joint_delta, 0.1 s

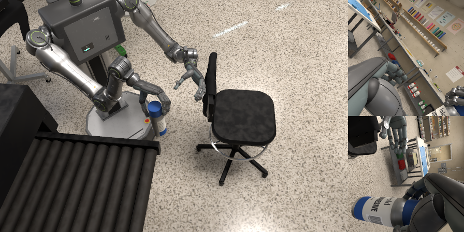R joints 60 -8 101 3 -106 -51, 745 -20 1156, 55 -30 -78, 46 89 -2, 58, tips 19 19 148, 26 94 149, 5 93 149, -15 87 145, -33 90 130. L joints 23 23 114 48 -49 75, 706 185 1106, 35 -93 -10, -94 -35 0, 96, tips 18 1 148, 25 -112 149, 5 -113 149, -15 -114 145, -33 -114 127. Torso joints 739. Camera 1396 -335 2145, -48 30 -82, 61 79 -7

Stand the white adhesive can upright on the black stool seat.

R517485465565519469486t502532493i498478496m500488497r500500500l500500500 L506482494491493491496t500496500i500501500m500502500r500501500l500500500
